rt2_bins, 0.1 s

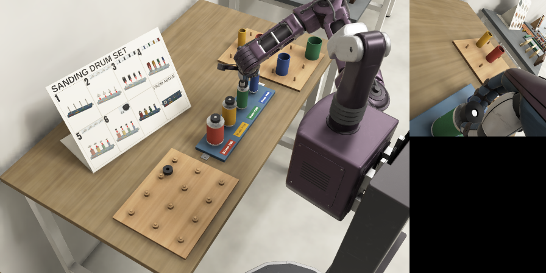R 489 -268 120, 0 0 -100, 50 -87 0, 24, tips 14 21 104, 20 58 105, 4 57 105, -8 36 47, -18 35 43. Base. Camera -154 659 1107, 44 -50 -74, -75 -66 0

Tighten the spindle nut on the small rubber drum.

0 128 128 128 128 128 128 223 127 119 130 129 132 129 128 132 129 128 128 128 128 128 128 128 128 128
